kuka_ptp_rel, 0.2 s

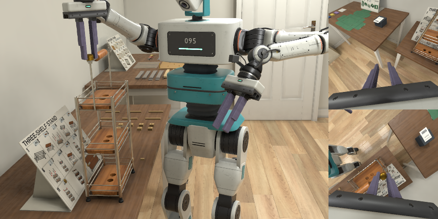R joints 120 17 -92 47 -74 114 149, 555 -184 541, 1 0 -100, 90 -44 1, 25. L joints 116 77 -119 133 69 -49 37, 472 233 321, 57 -29 -77, -46 -89 0, 32. Torso joints 397. Base. Camera 1500 557 729, -85 -43 -31, -44 90 -4

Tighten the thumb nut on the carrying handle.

R: PTP_REL {A1 0.12, A2 -0.27, A3 -0.40, A4 -0.37, A5 0.22, A6 0.10, A7 5.32}
R: GRIP(21.4)
